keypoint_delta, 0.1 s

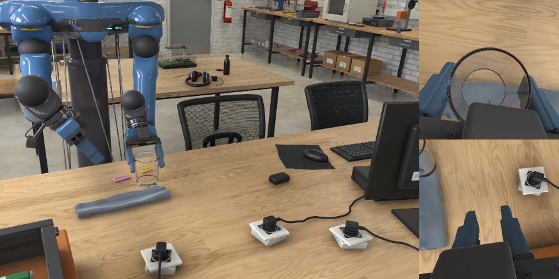R -278 448 935, 59 80 11, 43 -20 -88, 30. L -175 564 1122, 28 76 -59, -91 1 -41, 83. Camera 696, 1 38 92, 100 -4 0

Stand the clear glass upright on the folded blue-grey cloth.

R500500500 L454510491500500505486502490
